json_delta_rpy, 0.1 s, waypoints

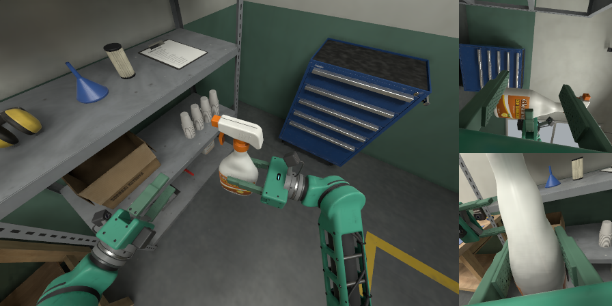R 456 -63 244, 53 84 -8, 84 -54 0, 55. L 444 104 250, 77 -64 0, -11 -13 99, 77. Base. Camera 269 -14 601, 55 -11 -83, -20 -98 0

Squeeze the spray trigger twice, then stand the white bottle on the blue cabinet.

{"right": {"position": {"x": 1.4, "y": -0.6, "z": 2.2}, "rotation": {"roll": -0.2, "pitch": -0.2, "yaw": 0.0}, "grip": 0.44}, "left": {"position": {"x": 2.0, "y": -1.0, "z": 0.3}, "rotation": {"roll": 0.0, "pitch": -0.1, "yaw": 0.0}}, "base": {"forward": 18.3, "left": -6.2, "turn_left": -0.7}}
